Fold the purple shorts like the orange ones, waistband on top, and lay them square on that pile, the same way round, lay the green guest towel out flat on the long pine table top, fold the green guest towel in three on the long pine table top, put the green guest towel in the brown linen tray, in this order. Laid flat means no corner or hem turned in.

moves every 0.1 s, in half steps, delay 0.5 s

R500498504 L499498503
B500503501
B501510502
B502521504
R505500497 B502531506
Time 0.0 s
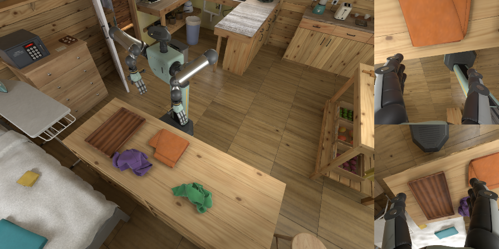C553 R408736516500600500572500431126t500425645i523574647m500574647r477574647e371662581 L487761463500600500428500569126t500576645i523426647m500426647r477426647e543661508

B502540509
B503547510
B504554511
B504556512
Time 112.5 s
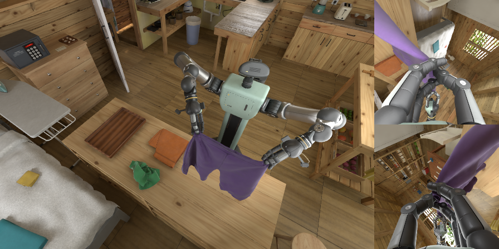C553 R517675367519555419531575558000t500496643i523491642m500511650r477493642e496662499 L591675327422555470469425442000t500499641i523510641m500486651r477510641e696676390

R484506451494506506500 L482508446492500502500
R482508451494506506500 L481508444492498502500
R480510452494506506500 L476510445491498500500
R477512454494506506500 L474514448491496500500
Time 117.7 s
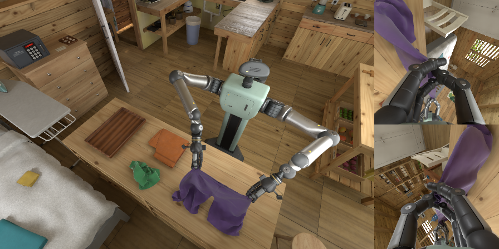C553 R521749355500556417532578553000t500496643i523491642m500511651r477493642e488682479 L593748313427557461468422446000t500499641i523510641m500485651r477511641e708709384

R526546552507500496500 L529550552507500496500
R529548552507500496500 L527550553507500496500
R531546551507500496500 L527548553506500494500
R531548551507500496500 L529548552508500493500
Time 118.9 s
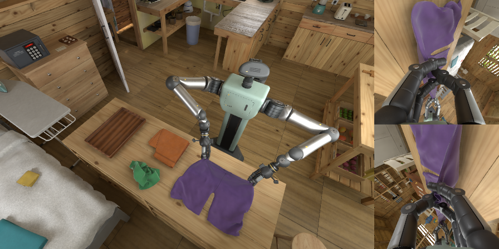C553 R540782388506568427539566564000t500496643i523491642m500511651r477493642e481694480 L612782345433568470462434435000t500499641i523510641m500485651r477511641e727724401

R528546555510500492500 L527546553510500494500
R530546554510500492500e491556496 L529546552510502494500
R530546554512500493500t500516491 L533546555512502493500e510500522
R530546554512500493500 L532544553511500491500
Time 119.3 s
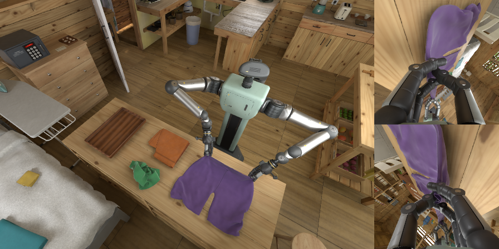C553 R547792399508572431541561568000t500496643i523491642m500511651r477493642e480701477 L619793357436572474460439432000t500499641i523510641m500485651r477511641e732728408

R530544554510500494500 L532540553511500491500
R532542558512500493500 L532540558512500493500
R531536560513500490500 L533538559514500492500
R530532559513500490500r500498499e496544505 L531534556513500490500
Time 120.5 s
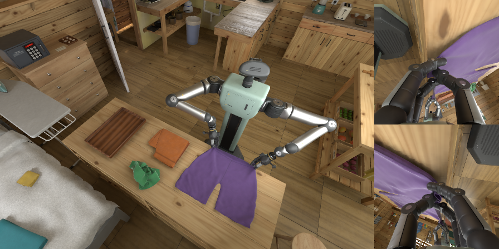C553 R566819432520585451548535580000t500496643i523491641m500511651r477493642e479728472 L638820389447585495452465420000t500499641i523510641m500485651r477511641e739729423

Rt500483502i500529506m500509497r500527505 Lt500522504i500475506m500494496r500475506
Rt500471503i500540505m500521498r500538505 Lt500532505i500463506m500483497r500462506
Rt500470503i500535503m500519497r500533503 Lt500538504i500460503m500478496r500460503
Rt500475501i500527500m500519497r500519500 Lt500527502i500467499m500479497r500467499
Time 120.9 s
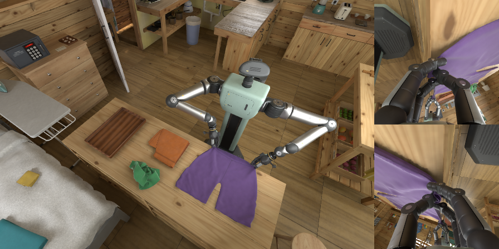C553 R567820433520585452548534581000t500496643i523491641m500511651r477493642e479728472 L639820390448585495452466419000t500499641i523510641m500485651r477511641e739729423

Rt500486500i500524498m500516496r500511499 Lt500515500i500482499m500488498r500484499
Ri500520499m500512497 Li500495500m500496500r500495500
Ri500516499m500508498 Li500502501m500501501r500501501
Rm500502499 Li500503500m500502500r500502500
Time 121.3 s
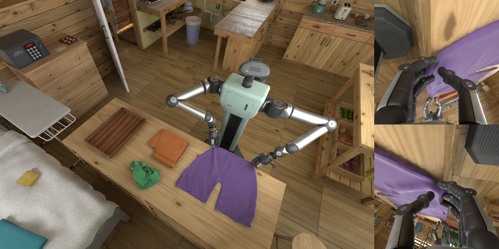C553 R567820433520585452548534581024t500481644i523517646m500523649r477520647e479728472 L639821390448585495452466419022t500517644i523485647m500478648r477485647e739729423

Ri500506500m500498500 Li500502500
Ri500502500m500496501 Lr500501500
Ri500499501m500495501
Ri500497501m500495501
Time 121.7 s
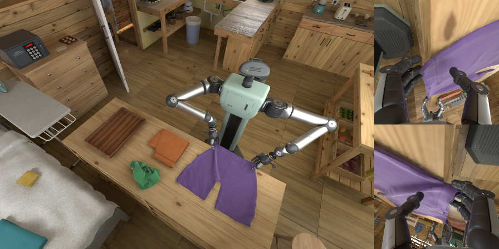C553 R567820433520585452548534581062t500463645i523540645m500543645r477535646e479728472 L639821390448585495452466419057t500537645i523462646m500463646r477463646e739729423

Ri500496501m500495501
Ri500495501m500495501
Ri500495500m500496501
Ri500495500m500497501
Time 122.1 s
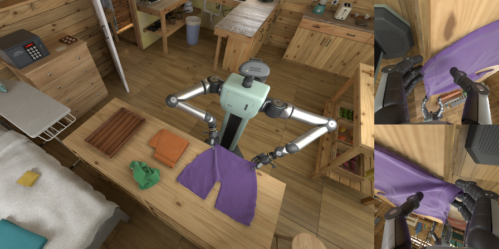C553 R567820433520585452548534581061t500463645i523545645m500542645r477536646e479728472 L639821390448585495452466419055t500537645i523464647m500465646r477464646e739729423

Ri500495500m500498501
hold
Ri500496500
hold
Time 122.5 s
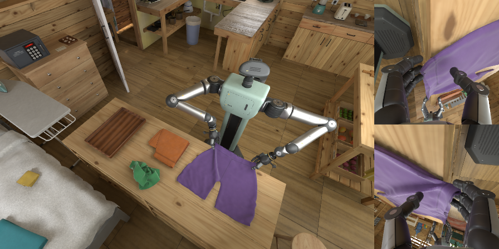C553 R567820433520585452548534581056t500463645i523540646m500536646r477536646e479728472 L639821390448585495452466419055t500537645i523464647m500465646r477464647e739729423

Rm500501500
Ri500498500m500502500
hold
Ri500499500m500502500 L497498502
R497500504m500502500 L495498503
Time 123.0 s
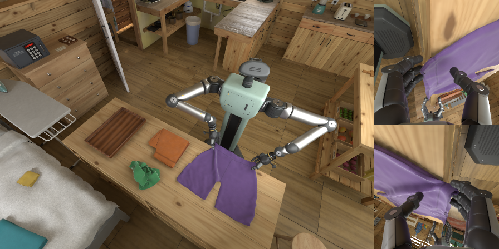C553 R567820433520585452548534581053t500463645i523536647m500533647r477536646e479728472 L639821390448585495452466419055t500537645i523464647m500465646r477464647e739729423

Ri500501500
hold
Ri500502500
L499498503
R501496502502500499500i500502500e500502500 L499494503
R500488500508502498500i500502500m500499500e503506496 L501484497503498496500
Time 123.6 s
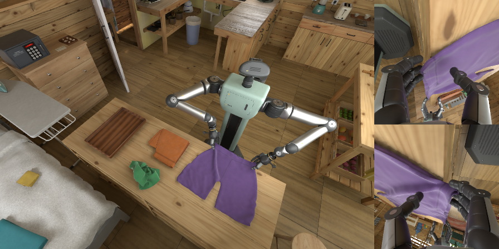C553 R566820433520585452548534581055t500463645i523533647m500536647r477536646e479728473 L639820390448585495452466419055t500537645i523464647m500465646r477464647e739729423

R496476497515504498500i500502500e509496488 L503472494507498492500
R493464492523508501500i500502500 L506462490512496489500
R492456490528510501500i500502500 L507456484513494486500
R494456490532510500500i500502500m500498500 L506454483514494483500
R498460492531510499500 L501454486512494484500
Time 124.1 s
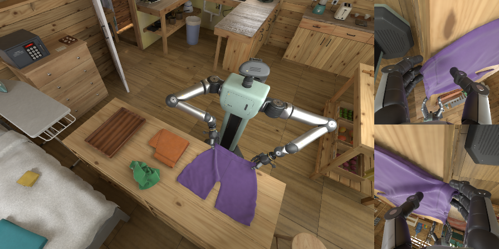C553 R567820433521585452548534581056t500463645i523534647m500537647r477536646e479729473 L639820390448585495452466419055t500537645i523464647m500465646r477464647e739729423

R500464496528514501500 L494458485510490485500
R503470496522518502500 L490464485508484486500
R508472493516522500500 L484466479505476488500
R514476492512526500500 L478468473501472490500
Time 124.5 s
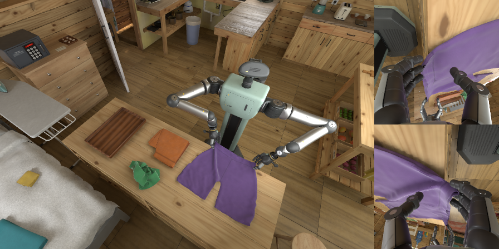C553 R565813432520592465553520582056t500463645i523535647m500536647r477536646e482721467 L640813387455589500452475416055t500537645i523464647m500464646r477464647e737729419

R519478489508528502500m500499499 L471468468500470488500
R522478486508528502500 L463464461500470488500
R524478482507528501500i500502500 L457466455499470489500
R529480482508528502500 L452468451499468489500e429462430
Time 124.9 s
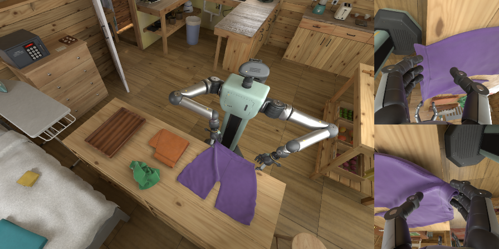C553 R565806430517597482562504579055t500463645i523535647m500536647r477536646e487710462 L640804384464593504457487410055t500537645i523464647m500465646r477464647e732727408

R532482480508528502500 L449472448499468489500
R534484479508528502500 L448476447499470489500e415454437
R533486477509528500500m500501500 L446478448500470488500e412446444
R533486477510528501500m500501501 L445480446499468489500e408438453
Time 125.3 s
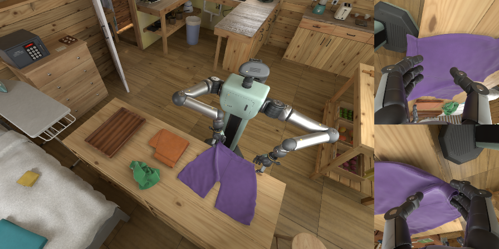C553 R569801427513598487576499565054t500463645i523535647m500535646r477536646e493705455 L634797376472596498477491403055t500537645i523464647m500465646r477464647e724722396

R531490478508528502500e550476475 L448486447499468489500e406438463
R532492480505528502500m500501501e548468480 L450492448500470491500e409444473
R530492484505530502500i500500501 L454496450500470496500e420460480
R528494484503530501500 L452498451500468500500
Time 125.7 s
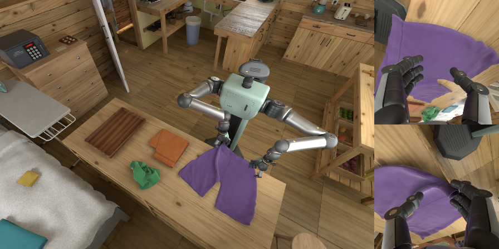C553 R576797422509599491588497547054t500463645i523536646m500534646r477536646e503702447 L623792364481598492500492400055t500537645i523464647m500465646r477464647e708714382

R526496485503532501500i500499500 L452498451500468504500
R526496485503532501500e532498484 L452498451502468503500
R529496486501532502500e541486487 L452498451502468503500
R529496486501532502500e544482489 L450500452500468504500
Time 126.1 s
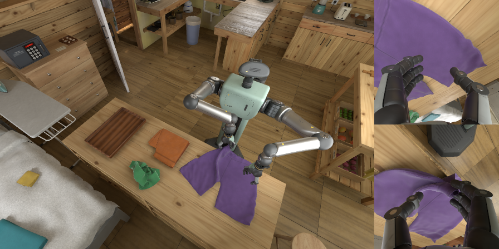C553 R583795417506600496596495527055t500463645i523537647m500535647r477536646e513698442 L612789352491599489522491403055t500537645i523464647m500465646r477464647e688701374

R529496486501532502500 L452500451500468504500
R529494486503532501500 L451500449500468504500
R531496485503532501500m500500499 L446502448500468504500
R528498484501532502500 L445502450500468504500
